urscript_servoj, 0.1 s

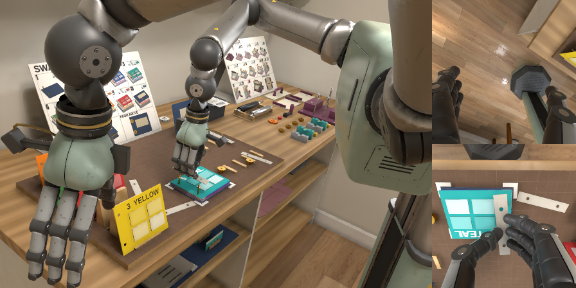R joints 101 29 -113 114 -71 2 106, 451 -120 91, -1 -1 -100, 37 93 -1, 2, tips 0 -10 144, 23 8 146, 0 10 147, -23 10 146. L joints -25 140 13 107 -54 36 -134, 494 404 269, 0 0 -100, 0 -100 0, 126, tips 0 76 145, 23 -74 147, 0 -74 147, -23 -74 147. Torso joints 733. Base. Camera 307 786 610, 9 -90 -43, -98 -16 14
servoj([1.7637, 0.4989, -1.9663, 1.9965, -1.2384, 0.0354, 1.8504]) # right
rq_move(250) # right
set_thumb([0.000, -0.010, 0.144]) # right
set_index([0.023, 0.008, 0.146]) # right
set_middle([0.000, 0.010, 0.147]) # right
set_ring([-0.023, 0.010, 0.146]) # right
servoj([-0.4341, 2.4514, 0.2218, 1.8681, -0.9417, 0.6253, -2.3312]) # left
rq_move(0) # left
set_thumb([0.000, 0.076, 0.145]) # left
set_index([0.023, -0.074, 0.147]) # left
set_middle([0.000, -0.074, 0.147]) # left
set_ring([-0.023, -0.074, 0.147]) # left
set_torso([0.733])
set_base([0.000, 0.000, 0.0000])

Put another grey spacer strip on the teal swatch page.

servoj([1.7468, 0.4902, -1.9532, 1.9886, -1.2362, 0.0247, 1.9322]) # right
rq_move(255) # right
set_thumb([0.000, -0.004, 0.142]) # right
set_index([0.023, 0.008, 0.145]) # right
set_middle([0.000, 0.005, 0.145]) # right
set_ring([-0.023, 0.007, 0.145]) # right
